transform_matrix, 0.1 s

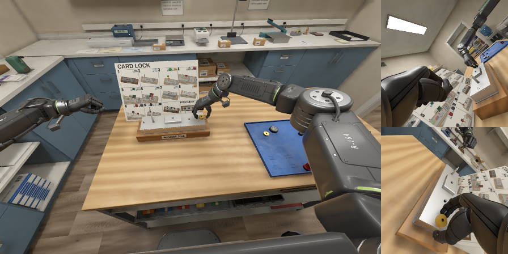R 605 -104 91, 0 -3 -100, 17 99 -3, 36, tips 13 15 104, 20 64 105, 5 63 105, -8 34 55, -18 33 50. L 598 320 170, 29 -62 -73, -24 69 -68, 0, tips 29 -54 85, 17 -35 54, 4 -34 54, -8 -32 49, -19 -32 46. Base. Head -5 48. Camera 133 -6 546, 66 -6 -75, -9 -100 0
right matrix: -0.986 0.165 -0.004 0.605 0.165 0.986 -0.026 -0.104 0.000 -0.026 -1.000 0.091; gripper: 0.036; thumb: 0.013 0.015 0.104; index: 0.020 0.064 0.105; middle: 0.005 0.063 0.105; ring: -0.008 0.034 0.055; little: -0.018 0.033 0.050
left matrix: -0.925 -0.242 0.292 0.598 -0.376 0.691 -0.617 0.320 -0.052 -0.681 -0.731 0.170; gripper: 0.000; thumb: 0.029 -0.054 0.085; index: 0.017 -0.035 0.054; middle: 0.004 -0.034 0.054; ring: -0.008 -0.032 0.049; little: -0.019 -0.032 0.046
base: 0.000 0.000 0.000
head: -0.086 0.838

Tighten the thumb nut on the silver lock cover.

right matrix: -0.992 -0.125 0.002 0.604 -0.125 0.992 -0.013 -0.102 0.000 -0.013 -1.000 0.092
left matrix: -0.925 -0.242 0.292 0.598 -0.375 0.691 -0.618 0.321 -0.052 -0.681 -0.730 0.170; thumb: 0.029 -0.055 0.085; index: 0.017 -0.035 0.053; ring: -0.008 -0.032 0.050; little: -0.018 -0.031 0.046
